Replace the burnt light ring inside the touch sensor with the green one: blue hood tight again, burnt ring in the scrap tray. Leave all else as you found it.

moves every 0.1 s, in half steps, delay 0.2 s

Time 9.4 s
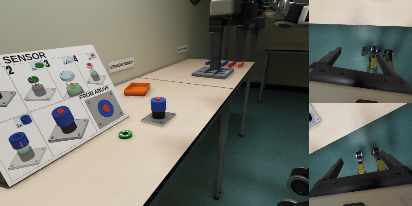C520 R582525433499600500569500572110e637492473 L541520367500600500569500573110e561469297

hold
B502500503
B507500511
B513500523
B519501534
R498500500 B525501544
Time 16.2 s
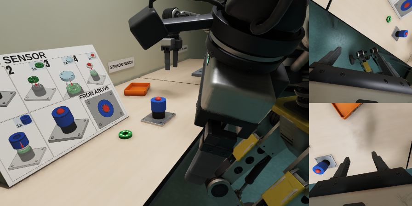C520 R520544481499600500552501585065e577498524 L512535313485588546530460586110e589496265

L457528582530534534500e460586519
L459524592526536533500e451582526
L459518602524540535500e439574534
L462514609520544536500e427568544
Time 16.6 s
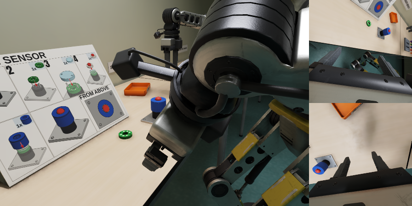C520 R520544481499600500552501585065e577498524 L503542329482569570561452563110e582516267

L469510614514546537500e419556552
L476508620507550538500e412542559
L484504623501556539500e404528568
L492500625497558538500e401512575
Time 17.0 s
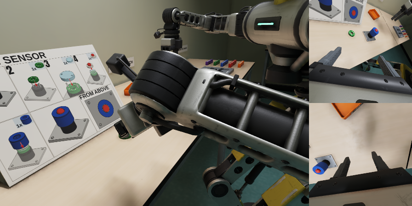C520 R520543480499600500552501585065e577498524 L496545354492555583589467530110e566531277

L500498622493560539500e404496580
L509496618489562541500e408482583
L514494612486562542500e413468586
L518494603482562543500e423458588
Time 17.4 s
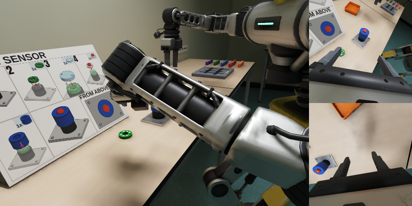C520 R520544480499600500552501585065e577498524 L495545382514559580599496485110e544534294

L522496591480562543500e433450589
L522498581478560541500e443444587
L520498571477558538500e454438585
L518500558475554538500e465438581
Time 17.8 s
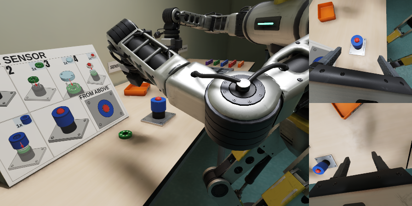C520 R520544481499600500552501585065e577498524 L499544404527576560577520439110e527525314

L516500548475550536500e474440575
L511500539476546532500e483442570
L507498530476542530500e490446565
L504498523477536528500e496450558
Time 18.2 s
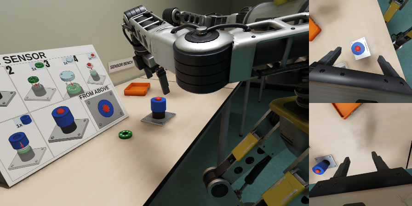C520 R520544481499600500552501585065e577499524 L503544416523592533539522410110e518512332

L501498516477532524500e499456551
Re498494500 L499496514480526521500e502462543
L498496510483522517500e504472535
Re500496500 L499496508487516514500e505476527
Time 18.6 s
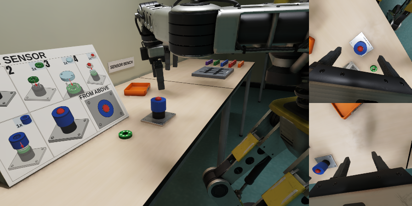C520 R520544481499600500552501585065e577499524 L503544421509599511509510401110e517500345

L499498504490512508500e505482519
Re498504500 L498498502495508505500
hold
R500500498
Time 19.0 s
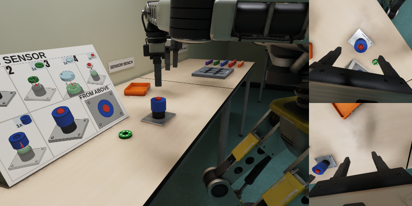C520 R520544481499600500552501585065e577499524 L503543423501600501496501400110e518495352

hold
hold
hold
hold
L500502500498508500497
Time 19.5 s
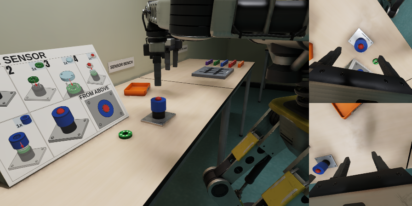C520 R520544480499600500552501585065e577498524 L503543423500600501496501400110e518494352

L500504500498518500490
L500508500500532500500
L500512500500546500491
L500514500500554500500
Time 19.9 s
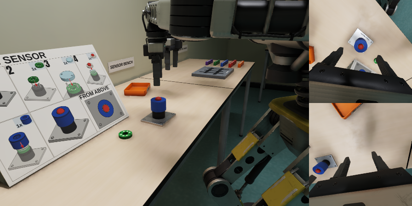C520 R520544480499600500552501585065e577498524 L503544423500600500486500401100e518494353

L500514502500556500494
L500512500500550500500
L500514500500542500500
L500528500500524500500
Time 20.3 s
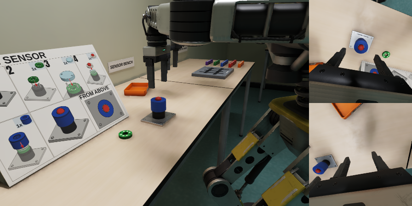C520 R520544480499600500552501585065e577498524 L503546423500600500448500415085e518496353

L500540500500508500500
L500534500
L500522500
L500512500
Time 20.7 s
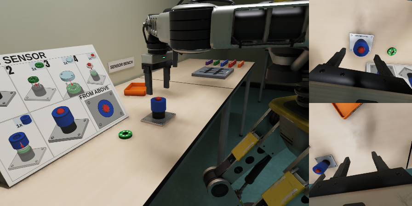C520 R520544480499600500552501585065e577498524 L503553423500600500435500424085e518500353

L500506500
hold
hold
hold
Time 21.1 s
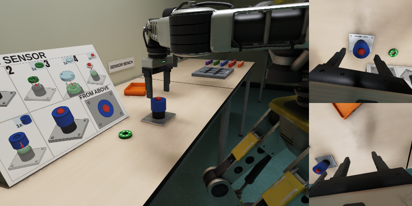C520 R520544480499600500552501585065e577498524 L503555423500600500435500424085e518502352

L500506500500508500497
L500514500500520500489
L498526498500534500500
L498536498500546500494
L498536498502546500500
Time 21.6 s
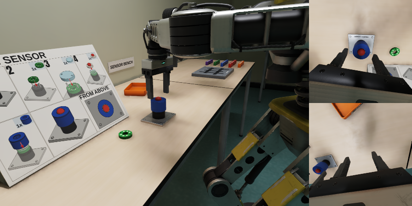C520 R520544480499600500552501585065e577498524 L503557423500600500430500429074e518502352

L498530498502538500500
L498524498500524500500
L500520500500510500478
L502512502
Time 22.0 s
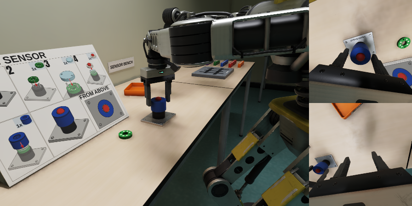C520 R520544480499600500552501585065e577498524 L503564422500600500411500455068e518506352

L500508500500498500500
hold
hold
L500508500500476500500e500498502
L500508500500450500500e500498502
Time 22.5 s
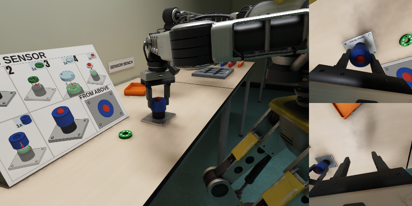C520 R520544480499600500552501585065e577498524 L503566422500600500409500459055e518507352

L500508500500424500500e500504502
L500508500500404500500e500508502
L500508500500396500500e500508502
L500508500500394500500e502508502
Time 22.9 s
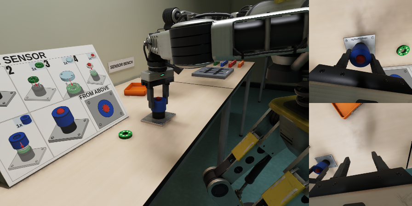C520 R520544480499600500552501585065e577498524 L503566422500600501427500432055e518507352

L500508500500394500500e502510502
L500508500500396500500e502510500
L498508500500396498500e500510500
L498508500500394498500e500508500
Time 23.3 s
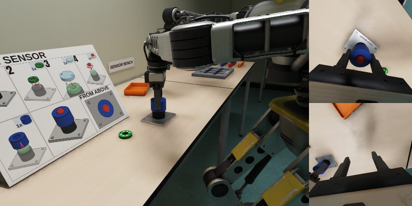C520 R520543480499600500552501585065e577498524 L503566422500600500497500400055e518508352

L498508500500394500500
L500508500500394500500
L500508498500394500500
L500508498500396500500
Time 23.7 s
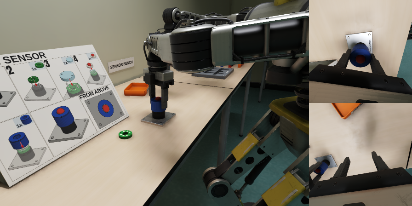C520 R520543480499600500552501585065e577499524 L503566422500600500569500427055e518509352

L500508498500396500500
L500508498500394500500e502508500
L500508498500394500500e502506498
L500508498500394500500e502510498
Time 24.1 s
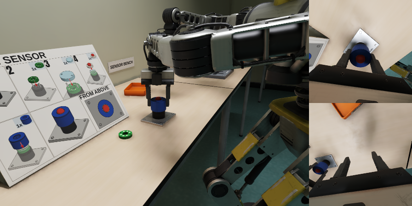C520 R520544480499600500552501585065e576499524 L503566423499600500600501497055e519512352

L500508498500394500500e502514498
L500508498500396500500e502514498
L500508498500396500500e502514498
L500508500500394500500e502516498
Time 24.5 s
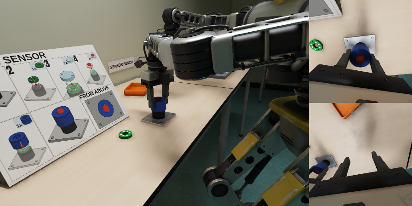C520 R520544480499600500552501585065e577498524 L502566423500600500572500570055e519513352

L500508500500394500500e504516499
L500508500500394500500e504516499
L500508500500394500500e504516499
L500508500500396500500e504518501
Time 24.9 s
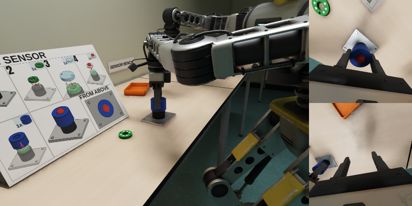C520 R520543480499600500552501585065e577498524 L502566422500600500501500600055e520515353

L500508500500396500500e506518501
L500508500500394500500e506518501
L500508500500394500500e506518501
L500508500500402500500e506518503
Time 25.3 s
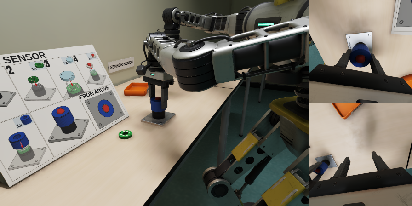C520 R520543480499600500552501585065e577498524 L502566422500600500430500571055e520518353

L500508500500438500500
hold
hold
L500508500500498500500
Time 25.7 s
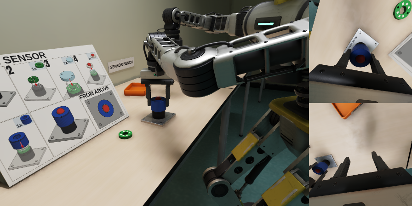C520 R520543480499600500552501585065e577498524 L502566422500600500401500514055e521521353

hold
L500508500500498500514
L500508500500500500513
L500508500500510500500
L500500500500548500500
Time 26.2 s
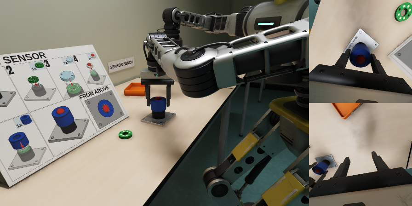C520 R520544480499600500552501585065e577498524 L502566422501600500401501513069e521521353

L500498500500588500500
L500500500500604500500
L500500500500606500500e493480495
L500500500500608500500e493480495
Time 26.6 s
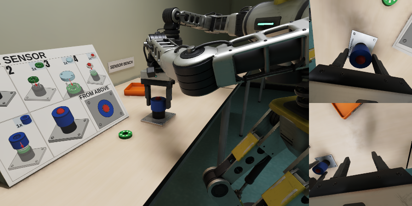C520 R520544480499600500552501585065e577498524 L502567422500600500417501556068e521520353

L498498500500608500500e496484497
L500500500500608500500e498486498
L500502500500608500500e496488497
L500502500500608500500e496490497
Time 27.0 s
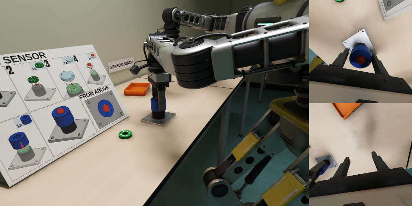C520 R520543480499600500552501585065e576498524 L502566422500600500485500599068e520516352

L500498500500608500500e498490500
L500498500500608500500e498488500
L500500500500608500500e498490500
L500500500500608500500e498490500
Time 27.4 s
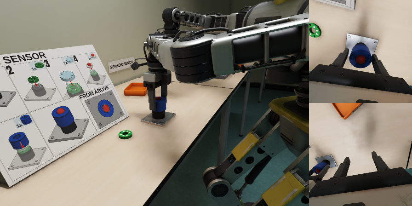C520 R520543480499600500552501585065e577498524 L503566422499600500563500578068e519514352

L500500500500608500500e498490502
L500500500500606500500e498492502
L500500500500606500500e498492502
L500500500500608500500e498492502
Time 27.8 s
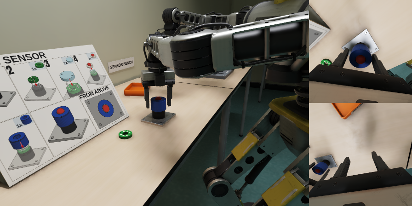C520 R520544480499600500552501585065e577498524 L503567422500600500600500506068e519511352

L500500500500608500500e500494502
L500500500500608500500e500492500
L500500500500608500500e498490500
L500502500500608500500
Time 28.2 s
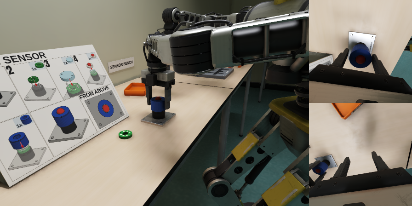C520 R520543480499600500552501585065e577498524 L503566422500600500572500431068e519510352

L500500500500602500478
L500498500500566500500
L500500500500526500500
L500500500500508500500
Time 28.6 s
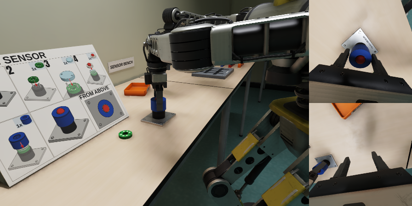C520 R520543480499600500552501585065e576499524 L503567422500600500504500400056e518509352

hold
hold
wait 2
L500500500500456500500
L500500500500412500500
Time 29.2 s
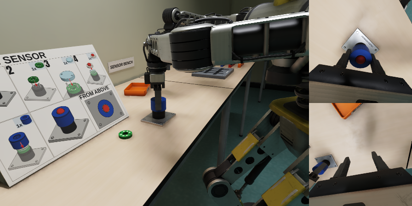C520 R520544480499600500552501585065e576499524 L503567422500600500497500400055e518509352

L500500500500400500500e500500500
L500500500500400500500
L500500500500398500500
L500500500500398500500
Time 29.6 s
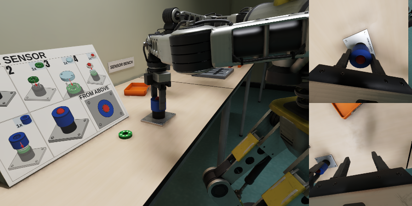C520 R520544480499600500552501585065e576499524 L503567422500600500547500412055e518509352

L500500500500398500500
L500500500500398500500e502502500
L500500500500400500500
L500500500500400500500
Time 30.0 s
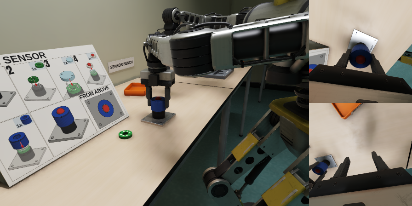C520 R520544480499600500552501585065e576499524 L503567422500600500596500471055e519511352

L500500500500398500500
L500500500500398500500
L500500500500398500500e500504502
L500500500500400500500
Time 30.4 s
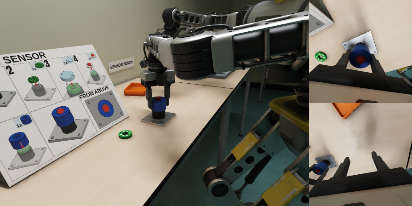C520 R520544480499600500552501585065e577498524 L503566422500600500589500546055e519513352

L500500500500400500500
L500500500500398500500
L500500500500398500500
L500500500500398500500e502506500
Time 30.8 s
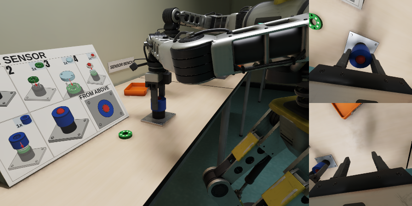C520 R520544480499600500552501585065e577498524 L502566422500600500531500595055e520515352

L500500500500398500500
L500500500500400500500
L500500500500400500500
L500500500500398500500
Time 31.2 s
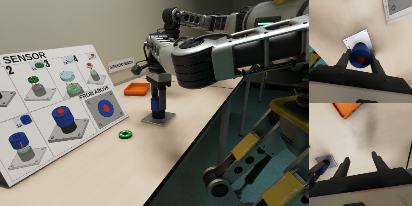C520 R520544480499600500552501585065e577498524 L502566422500600500455500589055e520517353

L500500500500398500500e502510500
L500500500500406500500e502508500
L500500498500442500500
hold
